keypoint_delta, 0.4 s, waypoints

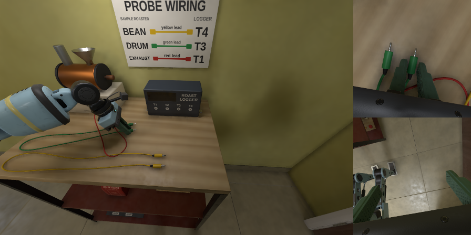R 448 200 22, 0 100 0, 100 0 -7, 110. L -214 375 356, 36 93 9, 26 0 -97, 18. Base. Head 4 40. Camera 390, 0 65 76, 100 0 0

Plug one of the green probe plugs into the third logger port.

L500497500495500517504500483 B500500500
